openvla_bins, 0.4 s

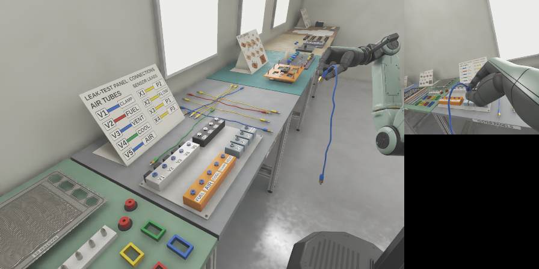R 429 -211 780, -60 76 -24, -79 -53 30, 0, tips 19 44 148, 22 69 150, 8 54 76, -14 52 68. Base. Camera 1410, -2 -84 -55

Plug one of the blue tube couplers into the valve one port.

105 157 115 128 103 117 0 128 128 128 128 128 128 128 128 128 128 128 128 128 128 128
